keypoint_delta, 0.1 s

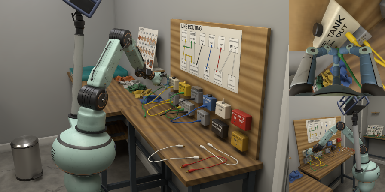R 152 557 2054, 75 53 40, -47 85 -25, 7, tips 0 -7 133, 12 8 134, -13 6 134. Base. Camera 714, -1 29 96, 100 2 0

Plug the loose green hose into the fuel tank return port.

R499510500506485499516475505t500515487i477485478m525487478
